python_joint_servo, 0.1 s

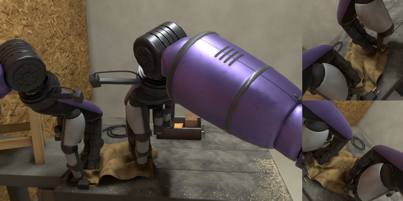R joints 19 23 -46 121 5 -81 35, 585 -99 54, -1 0 -100, 95 30 -1, 0, tips 30 70 215, 41 95 217, 10 87 218, -18 75 98, -39 74 89. L joints 16 17 -49 118 -4 -81 39, 567 54 27, 0 0 -100, -97 24 0, 10, tips 26 -55 218, 42 -91 220, 11 -89 219, -17 -70 115, -37 -69 104. Torso joints 358. Camera -192 -238 438, 95 14 -28, 14 -99 -3
right.servo_j([0.330, 0.398, -0.806, 2.113, 0.085, -1.421, 0.617])
right.gripper.move(0.000)
right.move_thumb(0.030, 0.070, 0.215)
right.move_index(0.041, 0.095, 0.217)
right.move_middle(0.010, 0.087, 0.218)
right.move_ring(-0.018, 0.075, 0.098)
right.move_little(-0.039, 0.074, 0.089)
left.servo_j([0.277, 0.300, -0.849, 2.060, -0.067, -1.422, 0.678])
left.gripper.move(0.010)
left.move_thumb(0.026, -0.055, 0.218)
left.move_index(0.042, -0.091, 0.220)
left.move_middle(0.011, -0.089, 0.219)
left.move_ring(-0.017, -0.070, 0.115)
left.move_little(-0.037, -0.069, 0.104)
torso.move(0.358)

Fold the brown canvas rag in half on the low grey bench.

right.servo_j([0.331, 0.398, -0.805, 2.112, 0.086, -1.422, 0.617])
right.move_thumb(0.029, 0.089, 0.208)
right.move_index(0.040, 0.090, 0.215)
right.move_middle(0.010, 0.074, 0.212)
right.move_little(-0.038, 0.074, 0.089)
left.servo_j([0.271, 0.304, -0.853, 2.052, -0.077, -1.405, 0.682])
left.gripper.move(0.000)
left.move_thumb(0.027, -0.064, 0.217)
left.move_index(0.041, -0.088, 0.219)
left.move_middle(0.011, -0.087, 0.218)
left.move_ring(-0.018, -0.070, 0.115)
